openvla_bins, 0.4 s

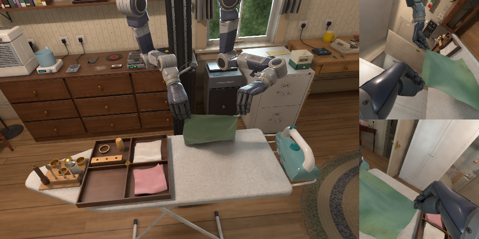R 31 -17 892, 27 85 46, 13 44 -89, 0, tips 16 42 126, 22 53 126, 4 48 126, -12 47 122, -28 49 109. L 258 -36 901, -23 95 21, 88 12 46, 0, tips 13 -42 124, 22 -48 125, 4 -52 128, -13 -47 122, -28 -49 109. Base. Camera 1649, -5 -77 -64

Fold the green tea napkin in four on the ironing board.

130 150 124 128 128 128 0 128 128 128 128 128 128 128 128 128 128 128 128 128 128 128 130 150 125 124 128 126 0 128 128 128 128 128 128 128 128 128 128 128 128 128 128 128 128 128 128
